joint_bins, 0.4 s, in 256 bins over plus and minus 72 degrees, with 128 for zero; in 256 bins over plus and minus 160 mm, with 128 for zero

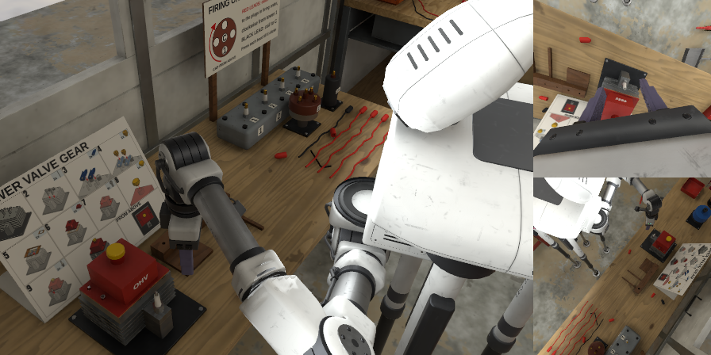R joints -94 108 59 126 58 102 123, 531 137 271, 1 1 -100, -29 96 0, 60. Torso joints 643. Base. Camera 256 667 957, 20 -74 -64, -95 -30 5

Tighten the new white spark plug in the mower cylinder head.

123 131 122 129 121 129 118 138 128 128 128 128
